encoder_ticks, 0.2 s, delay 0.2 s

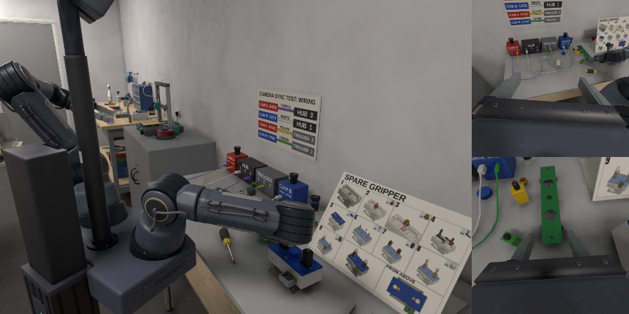R joints 72 73 62 144 23 -87 103, 400 -294 919, 68 -29 -67, -39 -92 -1, 63. L joints 25 -31 -29 113 38 86 77, 250 340 1284, 69 -58 -43, -66 -75 -5, 110. Torso joints 591. Base. Camera -445 -787 1497, 78 55 -30, 58 -81 0
2864,2880,2749,3685,2311,1054,3220,63,2334,1694,1720,3331,2476,3026,2919,110,591,0,0,2048

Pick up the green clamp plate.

2872,2917,2689,3631,2240,1098,3216,62,2334,1694,1720,3331,2476,3026,2919,110,591,0,0,2048
